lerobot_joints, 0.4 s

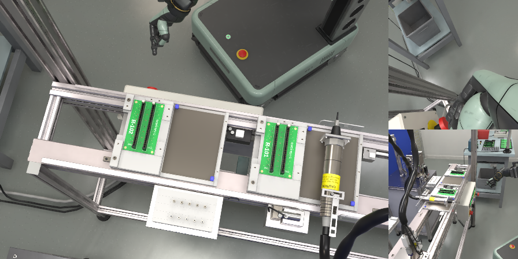R joints -8 67 17 14 -10 -34 124, 592 81 770, 61 56 -56, 12 -77 -63, 0, tips 21 44 80, 18 48 124, 6 43 74, -10 40 67. Torso joints 604. Camera 841 668 1985, -16 -26 -95, -82 57 -1
{"j1.pos": -8.2, "j2.pos": 67.1, "j3.pos": 17.1, "j4.pos": 14.2, "j5.pos": -9.8, "j6.pos": -33.8, "j7.pos": 123.6, "grip.pos": 0, "thumb_x.pos": 21.3, "thumb_y.pos": 43.6, "thumb_z.pos": 80.5, "index_x.pos": 17.7, "index_y.pos": 47.5, "index_z.pos": 124.5, "middle_x.pos": 5.9, "middle_y.pos": 43.4, "middle_z.pos": 74.4, "ring_x.pos": -9.9, "ring_y.pos": 39.7, "ring_z.pos": 66.6, "t1.pos": 604.1}

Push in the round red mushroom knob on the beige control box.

{"j1.pos": -8.2, "j2.pos": 66.2, "j3.pos": 19.2, "j4.pos": 16.2, "j5.pos": -12.2, "j6.pos": -34.0, "j7.pos": 127.4, "grip.pos": 0, "thumb_x.pos": 21.3, "thumb_y.pos": 43.7, "thumb_z.pos": 80.5, "index_x.pos": 17.3, "index_y.pos": 48.4, "index_z.pos": 124.1, "middle_x.pos": 5.9, "middle_y.pos": 43.4, "middle_z.pos": 74.3, "ring_x.pos": -9.9, "ring_y.pos": 39.7, "ring_z.pos": 66.5, "t1.pos": 604.1}
